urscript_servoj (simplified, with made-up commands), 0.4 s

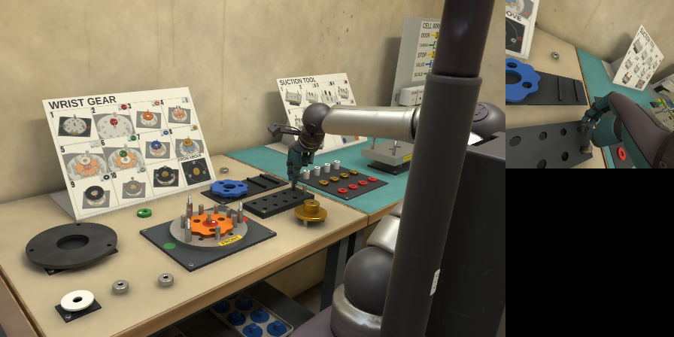R joints 94 47 93 104 -81 56 56, 495 -273 905, 5 -4 -100, 81 -59 6, 2, tips 15 38 124, 24 56 126, 6 54 125, -9 41 58, -21 40 53. Torso joints 498. Base. Camera -242 604 1338, 68 -65 -34, -68 -73 5
servoj([1.6471, 0.8201, 1.6147, 1.8138, -1.4055, 0.9711, 0.9817])
rq_move(249)
set_thumb([0.015, 0.038, 0.124])
set_index([0.024, 0.056, 0.126])
set_middle([0.006, 0.054, 0.125])
set_ring([-0.009, 0.041, 0.058])
set_little([-0.021, 0.040, 0.053])
set_torso([0.498])
set_base([0.000, 0.000, 0.0000])

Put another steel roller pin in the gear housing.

servoj([1.6887, 0.7315, 1.7921, 1.7843, -1.2722, 1.1020, 0.9616])
rq_move(255)
set_thumb([0.016, 0.048, 0.121])
set_index([0.023, 0.049, 0.124])
set_middle([0.006, 0.049, 0.122])
set_ring([-0.010, 0.042, 0.057])
set_little([-0.021, 0.041, 0.052])
